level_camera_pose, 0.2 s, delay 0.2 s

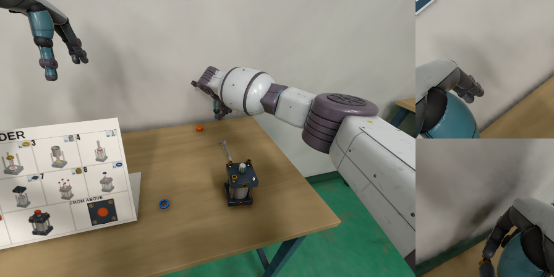R 76 470 779, -1 100 0, 70 0 71, 0, tips 25 44 132, 28 72 135, 9 56 78. L -360 130 476, 0 100 0, 9 0 -100, 119, tips 21 14 152, 30 -130 154, 6 -130 154. Base. Camera 1363, 0 61 79, 100 0 0
R519618445499600500570500571000t500500500i500500500m500500500 L410532369500600500509500400119t500500500i500500500m500500500 B500500500

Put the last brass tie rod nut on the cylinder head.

R519616445499600500570500571000t501507497i501492496
